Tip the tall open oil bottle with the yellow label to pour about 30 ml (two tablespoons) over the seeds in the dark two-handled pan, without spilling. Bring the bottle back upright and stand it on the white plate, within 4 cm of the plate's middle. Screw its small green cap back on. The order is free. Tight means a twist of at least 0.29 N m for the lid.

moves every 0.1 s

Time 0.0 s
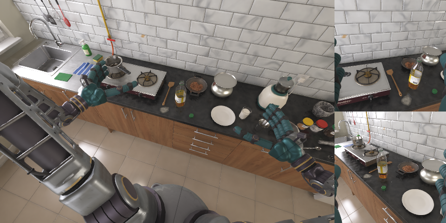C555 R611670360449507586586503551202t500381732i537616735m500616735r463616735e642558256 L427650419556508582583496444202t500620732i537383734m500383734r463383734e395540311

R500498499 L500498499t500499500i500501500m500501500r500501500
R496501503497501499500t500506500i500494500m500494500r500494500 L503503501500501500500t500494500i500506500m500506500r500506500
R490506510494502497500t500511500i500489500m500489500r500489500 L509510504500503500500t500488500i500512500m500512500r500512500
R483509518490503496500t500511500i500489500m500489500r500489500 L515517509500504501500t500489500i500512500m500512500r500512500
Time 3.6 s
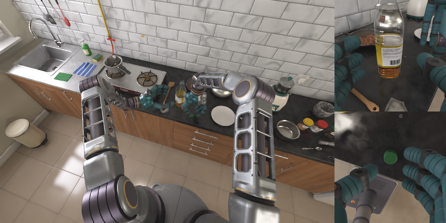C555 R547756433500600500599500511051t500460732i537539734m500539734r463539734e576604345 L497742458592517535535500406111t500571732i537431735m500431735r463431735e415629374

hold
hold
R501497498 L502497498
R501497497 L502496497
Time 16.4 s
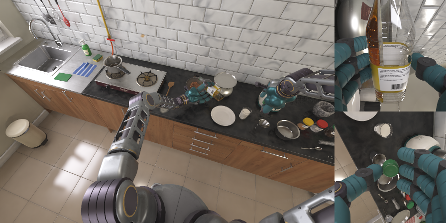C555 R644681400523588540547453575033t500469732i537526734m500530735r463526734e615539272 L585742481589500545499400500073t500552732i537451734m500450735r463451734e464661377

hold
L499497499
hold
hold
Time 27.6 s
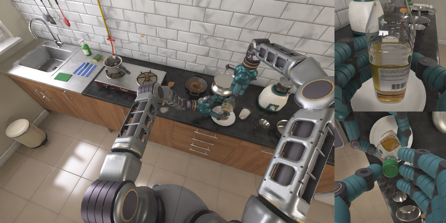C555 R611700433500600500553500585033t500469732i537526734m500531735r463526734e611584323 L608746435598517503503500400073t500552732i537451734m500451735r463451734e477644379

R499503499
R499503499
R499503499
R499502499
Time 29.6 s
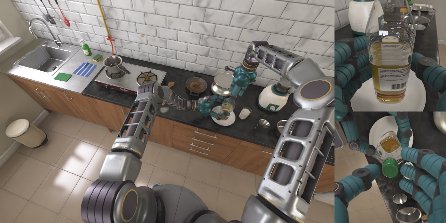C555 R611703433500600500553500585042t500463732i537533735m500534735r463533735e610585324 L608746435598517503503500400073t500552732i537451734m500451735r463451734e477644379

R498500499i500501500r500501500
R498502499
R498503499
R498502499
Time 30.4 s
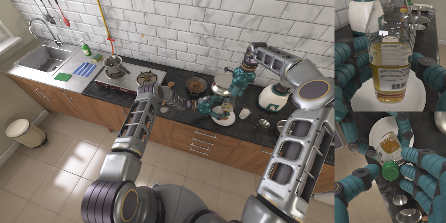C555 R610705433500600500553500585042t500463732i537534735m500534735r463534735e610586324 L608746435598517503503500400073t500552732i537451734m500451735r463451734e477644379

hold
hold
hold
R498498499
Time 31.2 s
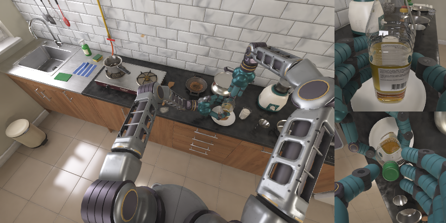C555 R610705433500600500553500585042t500463732i537533735m500533735r463533735e610586324 L608746435598517503503500400073t500552732i537451734m500451735r463451734e477644379

hold
Rt500506500i500495500m500495500r500495500
Rt500506500i500495500m500500499r500495500
Rt500501500i500495500r500495500
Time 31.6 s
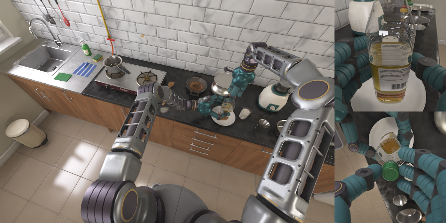C555 R610705433500600500553500585033t500470733i537527735m500531735r463527735e610586324 L608746435598517503503500400073t500552732i537451734m500451735r463451734e477644379

Ri500495500r500495500
Ri500495500r500495500
Ri500495500m500500501r500495500
Ri500495500r500494500
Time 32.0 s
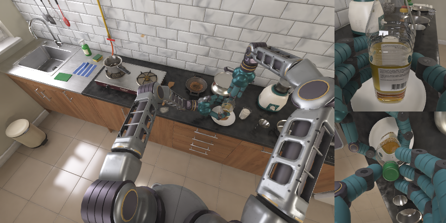C555 R610705433500600500553500585034t500469733i537521735m500532735r463521735e610586324 L608746435598517503503500400073t500552732i537451734m500451735r463451734e477644379

Ri500495500r500494500
Ri500495500r500494500
R499498498500511500500i500494500r500494500
R499498498500531500500i500494500r500494500
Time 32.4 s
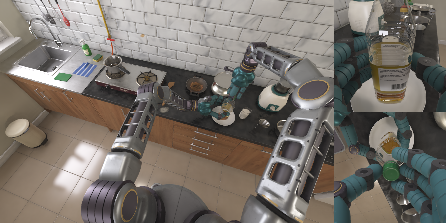C555 R610705433500600500558500581035t500469733i537515735m500532735r463514735e610586324 L608746435598517503503500400073t500552732i537451734m500451735r463451734e477644379

R499498499500545500500i500494499m500500499r500494499
R499498499500549500500t500506498i500498499m500496499r500498499e487500508
R499498499500549500500t500515495i500495497m500491497r500495497
R499498498501549499500t500523491i500492496m500486496r500492496
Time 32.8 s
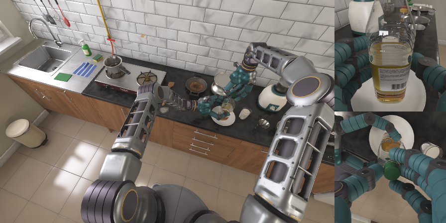C555 R610705433500600499598501522031t500472732i537510733m500532735r463509733e606584326 L608746435598517503503500400073t500552732i537451734m500451735r463451734e477644379

R499498498501549499500t500523491i500491496m500484495r500491496e487499507
R499497498500548500500m500481494r500493497
R499497498500548500500i500496499m500479494
R499498498501549500500m500478494e488500507
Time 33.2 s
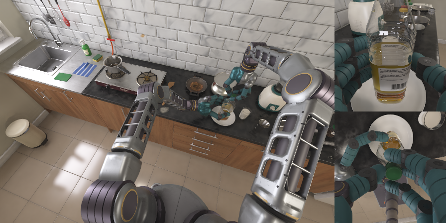C555 R610705433500600500581500441029t500477730i537501730m500535735r463500729e601581327 L608746434598518503503501400073t500552732i537451734m500451735r463451734e477644379

R498498498501549500500
R498497498500548500500r500499500
R499498498500548500500e487503508
R499498498501548500500
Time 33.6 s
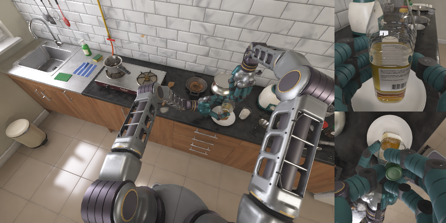C555 R610706433500600500518500402029t500477730i537500730m500535735r463499729e596579329 L608746434598517503502501400073t500552732i537452734m500451735r463451734e477644379

R498498497501548500500
R497498497500547499500
R497498498500546499500e494507506 L500499500498499501500
R497498499501546500500
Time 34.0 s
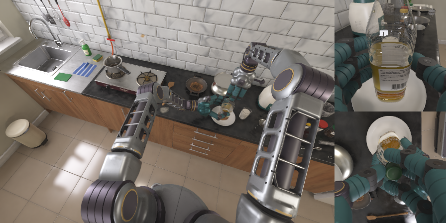C555 R610705433500600500456500410029t500477730i537500730m500534736r463499729e592578330 L608746435599517503503501400073t500552732i537452734m500451735r463451734e476644379

R498498498501546500500i500499500m500477493e500506503
R498498498500546500500e501509504 L501499499
R498498499500545500500
R497498499501545500500
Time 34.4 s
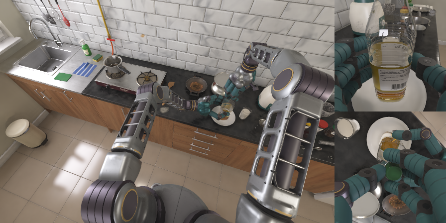C555 R610705433500600500405500469029t500477730i537499730m500534736r463499729e592577330 L608746435599517503503500400073t500552731i537451734m500451735r463451734e476644379

R497498499500544499500
R497498499500544500500
R498498499501544500500
R498498499501544500500
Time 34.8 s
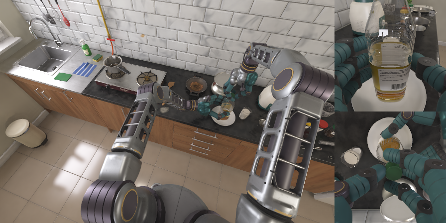C555 R610706433500600500407500537029t500477730i537499730m500534735r463499729e592577329 L608746435599517503503499400073t500552731i537451734m500450735r463451734e476645379

R498498499500544500500
R498498500500544500500
R498498500500544500500
R498498500500544500500
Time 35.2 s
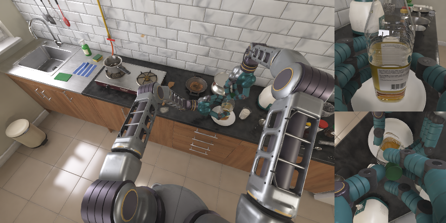C555 R610706433500600500444500583029t500477730i537499730m500534735r463499729e591577329 L608746435599517503503498400073t500551731i537450734m500450735r463451735e477644379

R498498500500544500500
R499498500500537500500
R499498500500520500500
hold
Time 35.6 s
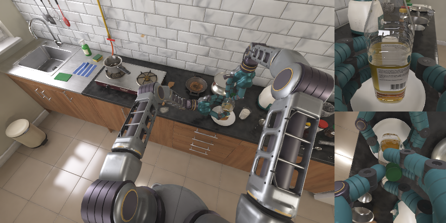C555 R610706433499600500492500600029t500477730i537499730m500534735r463499729e591577330 L608746435598518502502498400073t500550731i537449735m500449735r463450735e477644379

hold
Rt500517493m500476493
R501498499500501499500t500511496m500485496 Lt500485497i500510498m500510498r500509498
Rt500502499m500498499 Lt500498500i500502500m500502500r500502500
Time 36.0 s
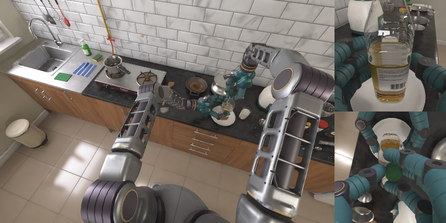C555 R610706433500600500492500600029t500477731i537499730m500534736r463499729e591577330 L608746435598518502502498400074t500551731i537449735m500449735r463450735e477644379

Rt500499500i500501500m500501500r500501500 Lt500501500i500499500m500499500r500499500
R500498500t500499500i500502500m500502500r500502500 Lt500502500i500499500m500499500r500499500
Rt500498500i500503500m500502500r500503500 Lt500502500i500498500m500498500r500498500
R499498499i500504500m500502499r500504500 L499499498t500502500i500498500m500498500r500498500
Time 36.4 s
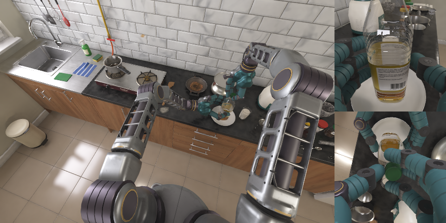C555 R610706433500600500493500600035t500474731i537501730m500537736r463501729e591577330 L608746435598518503503499400079t500553731i537446735m500446736r463448735e477644379

Rt500492500i500514502m500506499r500514502 Lt500508500i500494499m500493499r500493499
Rt500484500i500521503m500510499r500521503 Lt500513500i500487499m500489499r500488499
Rt500479501i500529504m500514500r500529504 Lt500512501i500491500r500490500
Rt500485501i500523503m500509500r500523503 Li500495500
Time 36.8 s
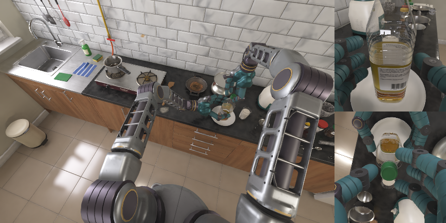C555 R610706433500600500493500600063t500457732i537527733m500548735r463526733e591577330 L608746435598518503503500400100t500565732i537436735m500436735r463437734e477644379

Rt500493500i500518502m500504500r500519502
Rt500500501i500510501m500499500
Rt500503500m500497500
Rm500495500 Lt500501500
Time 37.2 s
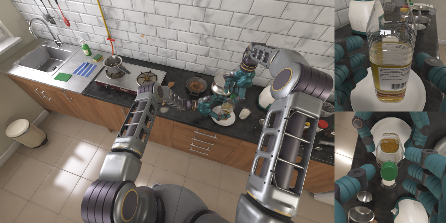C555 R610706433500600500493500600065t500455732i537540735m500548735r463540734e591577330 L608746435598518503503500400103t500566732i537435735m500436734r463436735e477644379

Rm500495500
Ri500501500m500495500
Rm500495500
R499494499t500495500i500506500m500502500r500506500e506508501 L497497499t500505500i500496500m500496500r500495500
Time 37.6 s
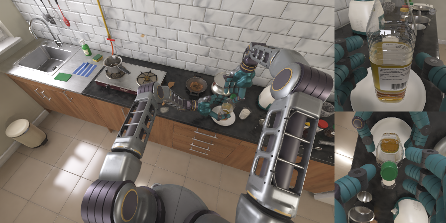C555 R610706433500600500493500600058t500456732i537541735m500542735r463540734e591577330 L608746435598518503503500400103t500567732i537435735m500435734r463436735e477644379

R499482499t500490500i500511500m500509500r500511500e512505497 L490496499t500510500i500490500m500490500r500490500
R502471496501499500500t500489500i500511500m500510500r500511500e515498491 L482495499t500515500i500486500m500485500r500485500
R505465491503497498500e514485484 L476494498t500513500i500488500r500488500
R510468485505494497500e511475478 L474492498t500508500
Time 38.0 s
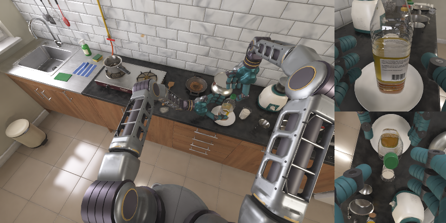C555 R612694431503600503489497599078t500446732i537552735m500552735r463552734e597572324 L600745434598518504504500400132t500581732i537421735m500421735r463421735e471641380

R514474480507490495500e510468472 L473489498
R518482475508488494500e510467467 L471488498
R520486473509488493500e510468465 L471484499
R520486474509488493500 L473482499
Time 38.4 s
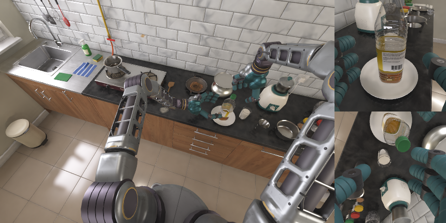C555 R621687422511598518471485595080t500445732i537553735m500552735r463552734e601554307 L588740434598518504504500400134t500583732i537420735m500420735r463420735e463634381

R519485474508489494500 L476482499
R518487476507489494500 L479484498
R517489478507490494500e502483475 L481485499
R514490482506492495500e500487481 L484487500
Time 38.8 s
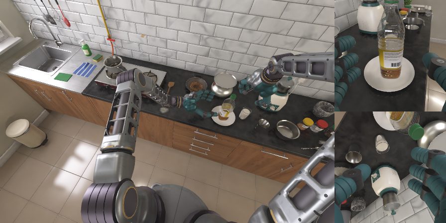C555 R629683413516593533454477586080t500445732i537553735m500552735r463552734e603542292 L579734434598518504504500400134t500583732i537420735m500420735r463420735e456626382

R510491485504494497500 L487489499500501499500
R507493489502496498500 L490490499
R504496494
hold
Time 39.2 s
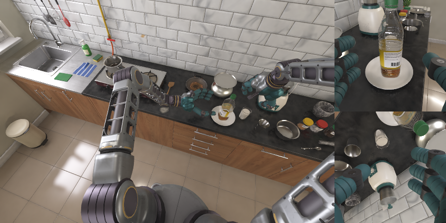C555 R632681410516591538449475582080t500445732i537553735m500552735r463552734e604538285 L576731434598518504504500400134t500583732i537420735m500420735r463420735e453623382

L500499499
hold
hold
hold
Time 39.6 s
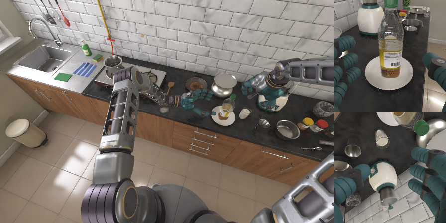C555 R632681410516591537449476583080t500445732i537553735m500552735r463552734e604539285 L576731434598517503503500400134t500583732i537420735m500420735r463420735e453623381

hold
hold
hold
hold
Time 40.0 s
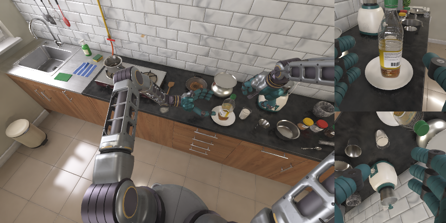C555 R632681410516591537449476583080t500445732i537553735m500552735r463552734e604539285 L576731434598517503503500400134t500583732i537420735m500420735r463420735e453623381

hold
hold
hold
hold
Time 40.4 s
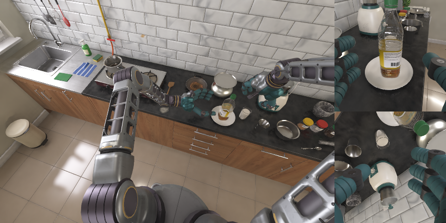C555 R632681410516591537449476583080t500445732i537553735m500552735r463552734e604539285 L576731434598517503503500400134t500583732i537420735m500420735r463420735e453623381

hold
hold
hold
hold
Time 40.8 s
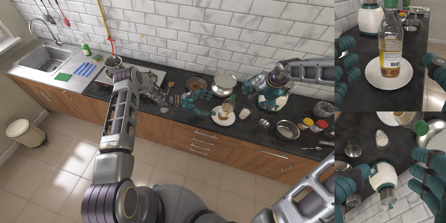C555 R632681410516591537449476583080t500445732i537553735m500552735r463552734e604539285 L576731434598517503503500400134t500583732i537420735m500420735r463420735e453623381

done
